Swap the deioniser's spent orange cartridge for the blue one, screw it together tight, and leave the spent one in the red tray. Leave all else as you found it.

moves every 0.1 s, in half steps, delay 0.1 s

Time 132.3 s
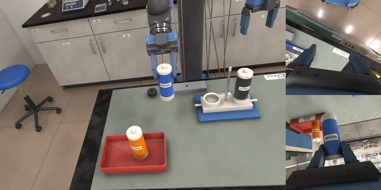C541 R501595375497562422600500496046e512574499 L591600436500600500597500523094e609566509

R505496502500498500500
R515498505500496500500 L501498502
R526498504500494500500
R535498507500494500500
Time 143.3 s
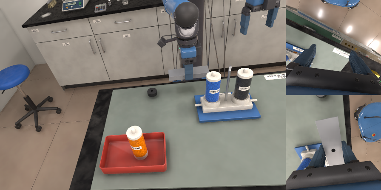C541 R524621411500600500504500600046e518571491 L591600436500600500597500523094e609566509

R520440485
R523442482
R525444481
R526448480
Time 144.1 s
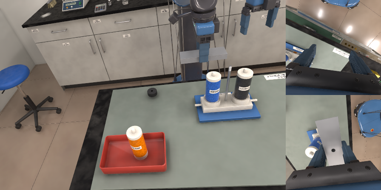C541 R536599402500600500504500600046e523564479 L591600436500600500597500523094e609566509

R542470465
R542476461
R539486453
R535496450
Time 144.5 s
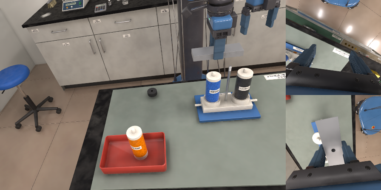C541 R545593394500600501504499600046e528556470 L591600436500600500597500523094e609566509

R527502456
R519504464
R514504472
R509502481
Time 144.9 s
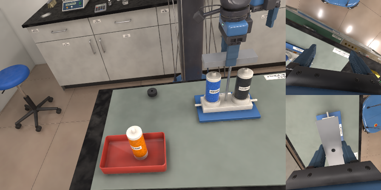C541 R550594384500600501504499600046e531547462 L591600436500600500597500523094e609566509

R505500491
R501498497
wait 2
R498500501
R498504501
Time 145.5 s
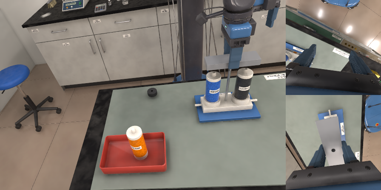C541 R551594382500600500504500600046e532544460 L591600436500600500597500523094e609566509

R500508500
R501508502
R501506502
R501506502
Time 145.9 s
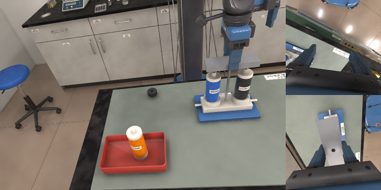C541 R551596382500600500504500600046e532544460 L591600436500600500597500523094e609566509

R500508500
R498508501
R498504501
hold
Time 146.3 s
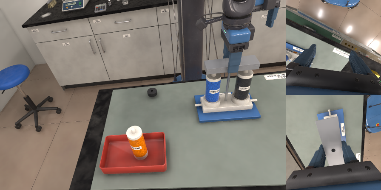C541 R551598382500600500504500600046e532545460 L591600436500600500597500523094e609566509

hold
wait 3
R501496502
hold
hold
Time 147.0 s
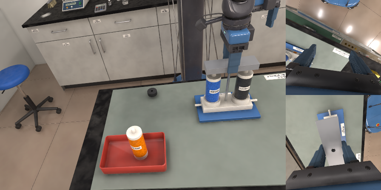C541 R551598382500600500504500600046e532545460 L591600436500600500597500523094e609566509

hold
R500502500
R500508500
R500510500
R501510502
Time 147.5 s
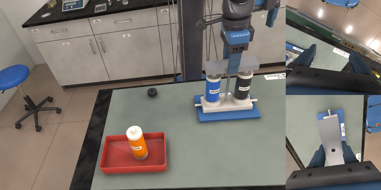C541 R551599382500600500504500600046e532545460 L591600436500600500597500523094e609566509

R501508502
R501508502
R500506500
R500506500
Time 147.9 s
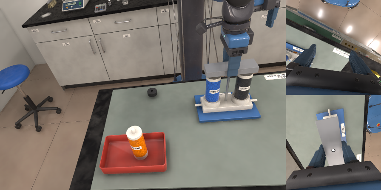C541 R551602383500600500504500600046e532545460 L591600436500600500597500523094e609566509

R500506500
R498506501
R499504503
R501504502
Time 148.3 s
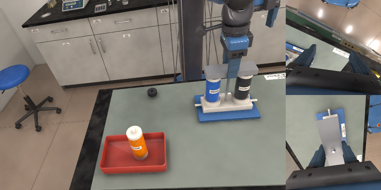C541 R551603382500600500504500600046e532545460 L591600436500600500597500523094e609566509

hold
hold
R500500500500500500522
hold
hold
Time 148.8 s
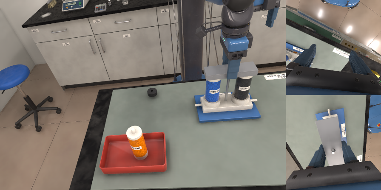C541 R551604383500600500504500600046e532545460 L591600436500600500597500523094e609566509

hold
hold
hold
hold
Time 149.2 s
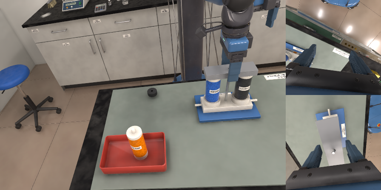C541 R551604382500600500504500600068e532545460 L591600436500600500597500523094e609566509

hold
R500490500
R498478501
R497468503
R492464506
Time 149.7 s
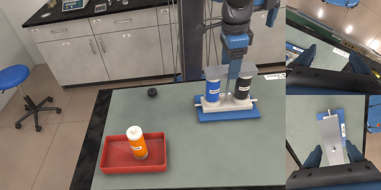C541 R551601383500600500504500600068e532545460 L591600436500600500597500523094e609566509

R478466514500498500500
R462472523
R452484529500496500500
R447490533
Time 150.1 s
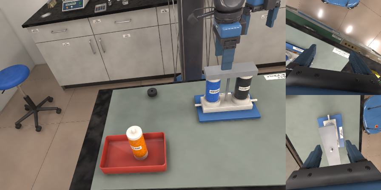C541 R545594386500600500503500600068e530549463 L591600436500600500597500523094e609566509

R445496534503496501500
R446500531503494501500
R447506529500494500500
R446512527500494500500
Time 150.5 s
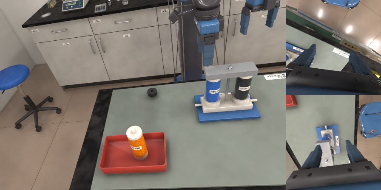C541 R533594393500600500499500600068e524556469 L591600436500600500597500523094e609566509

R445518525501494502500
R447522524501492502500
R449526524500492500500
R451530523500494500500
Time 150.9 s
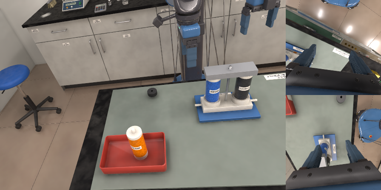C541 R521598399500600500493500600068e518561475 L591600436500600500597500523094e609566509

R450532521500494500500
R451532518500492500500
R451532518500492500500
R453534518500492500500
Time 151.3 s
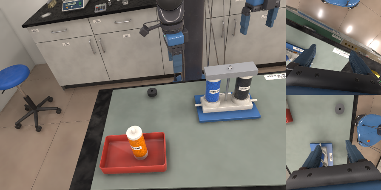C541 R510605403500600500488500599068e514565480 L591600436500600500597500523094e609566509

R453536518501492502500
R452536516501492502500
R454538515500492500500
R457540516500490500500
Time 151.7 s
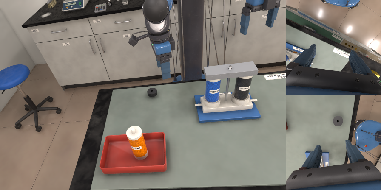C541 R499613407500600501482499598068e510567484 L591600436500600500597500523094e609566509

R459542515498490501500
R460546513498492501500
R465550510500494500500
R469554509500496500500
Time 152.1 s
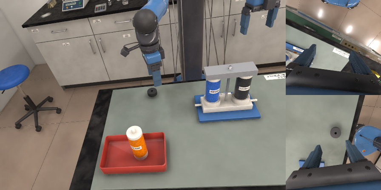C541 R490623410500600500475500597068e507569488 L591600436500600500597500523094e609566509

R479558507
R489558505500498500500
R496550502
R498540501
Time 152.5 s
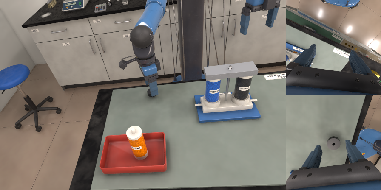C541 R486636411501600501473499596068e505569488 L591600436500600500597500523094e609566509

R501530502
R501522502
R500512500
hold
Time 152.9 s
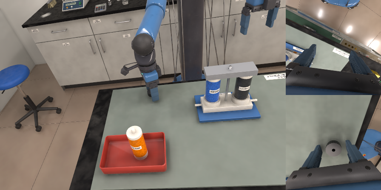C541 R486643411501600501473500596068e505568487 L591600436500600500597500523094e609566509

hold
R498496501499500503460
R498494501499500503460
R501496502500500500460
R500498500500500500500
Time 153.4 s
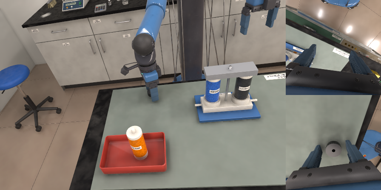C541 R486642411499600500473500596068e505569487 L591600436500600500597500523094e609566509

R498500501500500500460
R500500500500500500460
R500500500500500500490
R500500500500500500490
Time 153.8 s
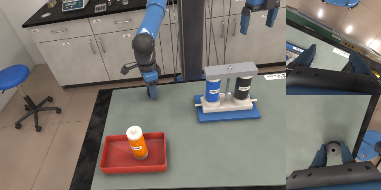C541 R486642411499600500473500596038e505569487 L591600436500600500597500523094e609566509

R500500500500500500490
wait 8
R500502500
hold
hold
R500494500
R500484500
R502470499500498500500
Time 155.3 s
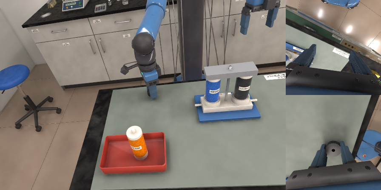C541 R486641411499600500473500596038e505569487 L591600436500600500597500523094e609566509

R504460500500496500500
R508450499500492500500
R514446496500490500500
R522446495500486500500
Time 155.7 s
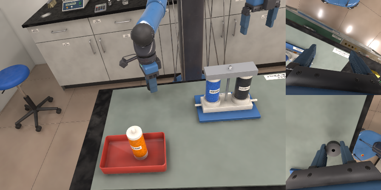C541 R487632411499600500469500595038e506569489 L591600436500600500597500523094e609566509

R527448493500482500500
R533452490502478499500
R537456489502476499500
R538458488500476500500
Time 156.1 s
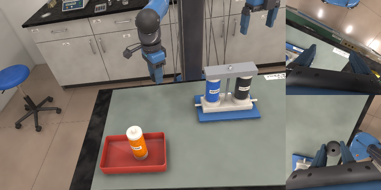C541 R494621409499600500455500589038e508569488 L591600436500600500597500523094e609566509

R541456489500474500500
R541458489500474500500
R543462488500474500500
R544462486502474499500
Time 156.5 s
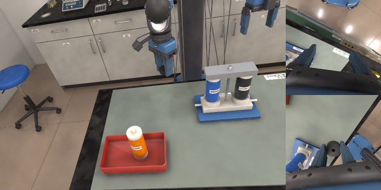C541 R503612407499600500439500579038e511568485 L591600436500600500597500523094e609566509

R543462484502474499500
R545464483500476500500
R545466483500476500500
R545466483500478500500
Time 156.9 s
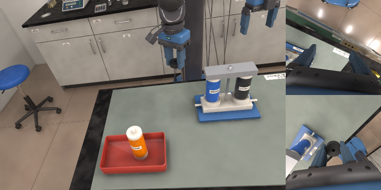C541 R513604403499600500424499565038e514565481 L591600436500600500597500523094e609566509

R545468483500478500500
R546468481500478500500
R548470480500478500500
R550474479499478498500
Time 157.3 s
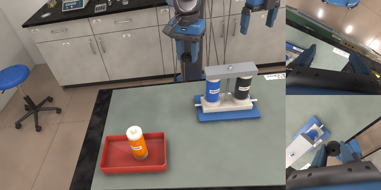C541 R523596399499600500414499551038e518562476 L591600436500600500597500523094e609566509

R550476479499478498500
R549480477500476500500
R550484475500474500500
R552490474500472500500
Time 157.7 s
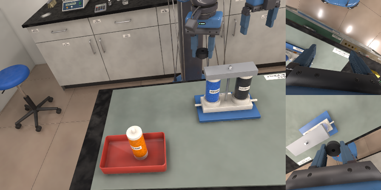C541 R534592393499600500406499535038e523557470 L591600436500600500597500523094e609566509

R552494474500470500500
R548498471500470500500
R546502470499470498500
R540506472499472498500
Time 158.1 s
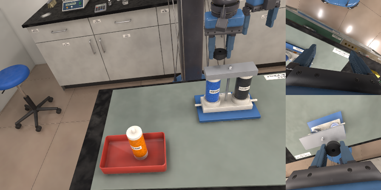C541 R545591387499600500401499512038e529550464 L591600436500600500597500523094e609566509

R532508478498478501500
R520510485498488501500
R510512493499494498500
R504508498
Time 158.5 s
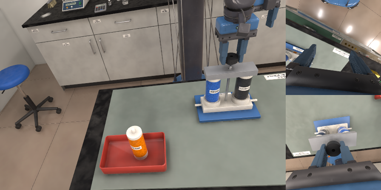C541 R551594383499600500400499498038e533544460 L591600436500600500597500523094e609566509

hold
hold
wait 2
R498500501
R497502499
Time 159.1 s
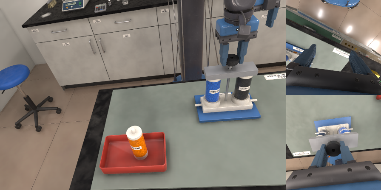C541 R551594383500600500400500498038e533544460 L591600436500600500597500523094e609566509

R498504501
R500504500
R500506500
R500506500
